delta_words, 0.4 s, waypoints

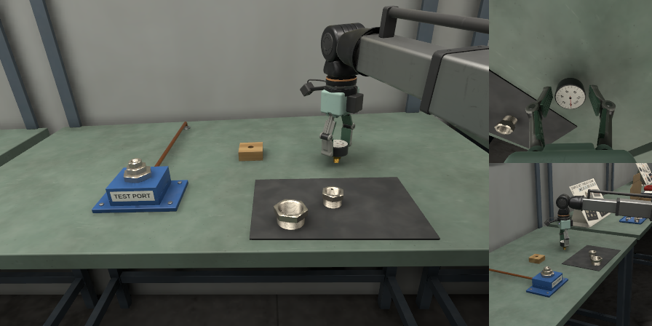R 195 313 701, 0 100 0, 74 0 67, 64. Base. Camera 354, -3 44 90, 100 6 0

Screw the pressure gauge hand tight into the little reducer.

R close 26 B500500500
